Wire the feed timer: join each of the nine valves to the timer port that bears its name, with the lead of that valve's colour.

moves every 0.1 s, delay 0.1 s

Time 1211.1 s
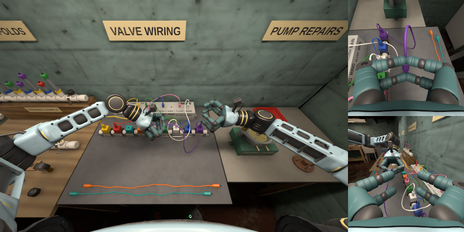C549 R524585325402501521521500598039t519473612i519527612m481528612r481473612e619576249 L493601318579560489488498401000t519507607i519493607m481496607r481505607e393573275 E500549

R483500499e491517505 L536468515500504483500
R487499498e493513503 L527475511500503488500
R492499498 L516485506500501492500
L508492502t500486486i500520477m500520477r500479477
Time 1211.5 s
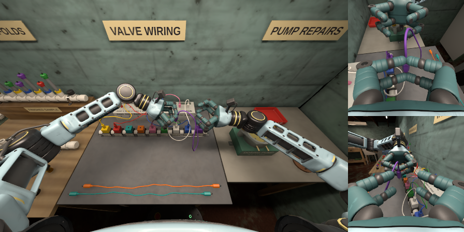C549 R519585325402500521521500598039t519473612i519527612m481528612r481473612e616581250 L505591323587546484482499402000t519507607i519493607m481496607r481505607e401575280 E500549

Lt500488489i500518482m500518482r500481482
L500499499t500489491i500516485m500516485r500483485
hold
Lr500483484
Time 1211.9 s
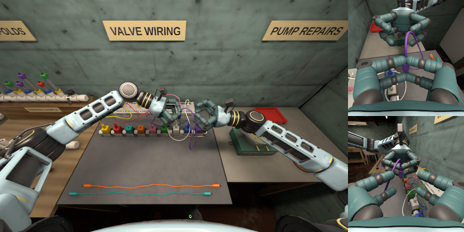C549 R519585325402500521521500598039t519473612i519527612m481528612r481473612e616581250 L506590324589543484483500402000t519507607i519493607m481496607r481505607e402576281 E500549

hold
hold
R499500499 L499500499
hold
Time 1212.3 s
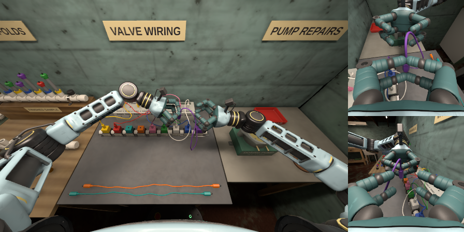C549 R519585325402500521521500598039t519473612i519527612m481528612r481473612e616581250 L506590324589543484483500402000t519507607i519493607m481496607r481505607e402576281 E500549

hold
R493503499500500502500t500506497i500494497m500495497r500506497
R486508499501500504500t500503499i500496499m500496499r500504499e486522502
R476514499501500506500t500510495i500485492m500485492r500515492e476537501
